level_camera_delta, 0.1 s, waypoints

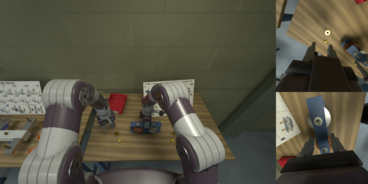R 57 712 428, 0 100 0, 0 0 -100, 56. L -184 667 376, 1 100 1, 88 -1 47, 43. Base. Camera 836, 0 70 72, 100 0 0

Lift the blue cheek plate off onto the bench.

R499514500501500500500 L500500500500499500500 B501501499
